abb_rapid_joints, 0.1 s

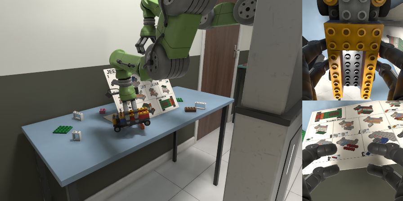R joints -8 -7 81 39 59 -147 -15, 525 -132 324, 0 0 -100, 12 99 0, 41, tips 18 -28 130, 18 28 130, -18 29 130, -18 -29 130. L joints -12 -12 25 79 149 115 -59, 397 98 74, -7 -11 -99, 84 -55 0, 58, tips 19 37 146, 18 -37 146, -18 -37 146, -18 37 146. Torso joints 837. Base. Camera -237 587 413, 69 -66 -31, -69 -72 0
T_ROB_R: MoveAbsJ [-8.4,-6.8,80.6,38.6,59.2,-146.9,-15.4], vmax, fine, tool0;
T_ROB_R: g_MoveTo 40.7;
T_ROB_R: Set_thumb [18.4,-28.4,130.3];
T_ROB_R: Set_index [18.4,28.3,130.4];
T_ROB_R: Set_middle [-18.4,29.2,130.3];
T_ROB_R: Set_ring [-18.4,-29.0,130.5];
T_ROB_L: MoveAbsJ [-12.0,-12.5,24.8,79.1,149.1,115.2,-59.0], vmax, fine, tool0;
T_ROB_L: g_MoveTo 58.3;
T_ROB_L: Set_thumb [18.6,37.2,146.2];
T_ROB_L: Set_index [18.4,-37.1,146.4];
T_ROB_L: Set_middle [-18.4,-37.1,146.2];
T_ROB_L: Set_ring [-18.4,37.3,146.3];
Set_torso [837.1];
Set_base [0.0,0.0,0.0];

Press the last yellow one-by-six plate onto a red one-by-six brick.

T_ROB_R: MoveAbsJ [-8.4,-6.9,80.6,38.6,59.2,-146.9,-15.4], vmax, fine, tool0;
T_ROB_R: g_MoveTo 40.4;
T_ROB_R: Set_thumb [18.3,-28.5,130.3];
T_ROB_R: Set_index [18.4,28.2,130.3];
T_ROB_R: Set_middle [-18.4,29.3,130.2];
T_ROB_R: Set_ring [-18.4,-28.9,130.9];
T_ROB_L: MoveAbsJ [-11.2,-13.1,24.9,79.7,149.1,115.3,-58.4], vmax, fine, tool0;
T_ROB_L: g_MoveTo 43.6;
T_ROB_L: Set_thumb [18.6,26.3,144.5];
T_ROB_L: Set_index [18.4,-22.0,143.9];
T_ROB_L: Set_middle [-18.4,-20.7,143.6];
T_ROB_L: Set_ring [-18.4,20.7,143.7];
Set_base [0.2,0.0,0.0];
